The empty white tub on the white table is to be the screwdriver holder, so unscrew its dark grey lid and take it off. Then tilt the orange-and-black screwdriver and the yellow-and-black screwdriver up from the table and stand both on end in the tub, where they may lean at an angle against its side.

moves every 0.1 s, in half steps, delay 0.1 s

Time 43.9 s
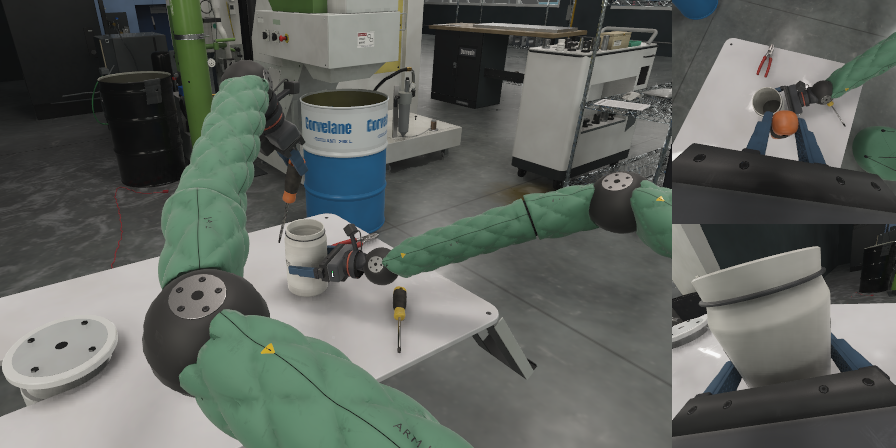C526 R476652510410514541541500591100e638589456 L480581487533583546566514427032e474568338

L484480544508486475500
L490486549508484475500
L501488555508484475500
L503488556509484478500
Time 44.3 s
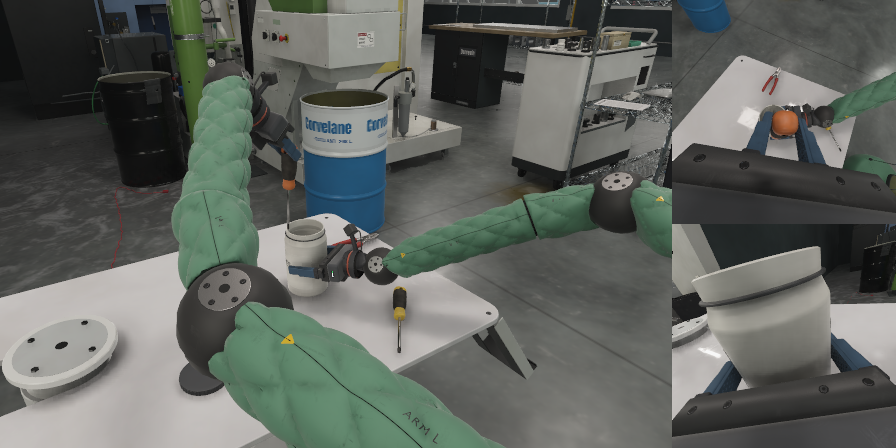C526 R476652510410514541541500591100e638589456 L476578497542573555576505435032e479571345

L507488547507488481500
L506492532505492487500
L504496513504494493500
L504496502
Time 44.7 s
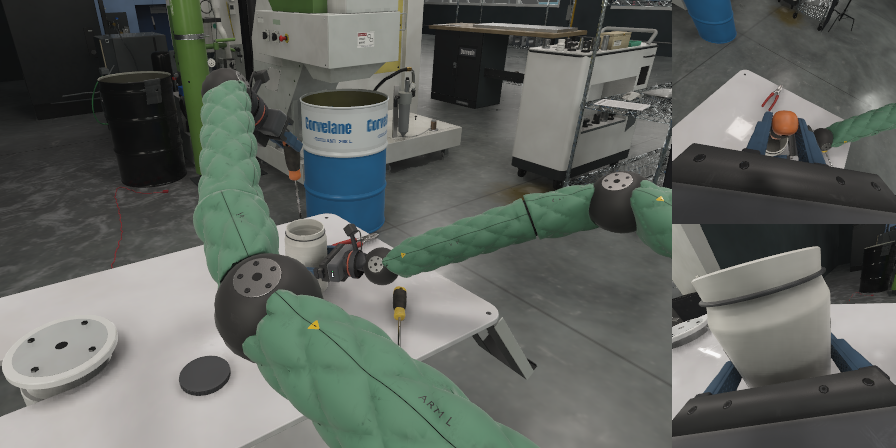C526 R476652510410514541541500591100e638589456 L476576507546564561581498441032e485573353

hold
R500496496
hold
R502496496
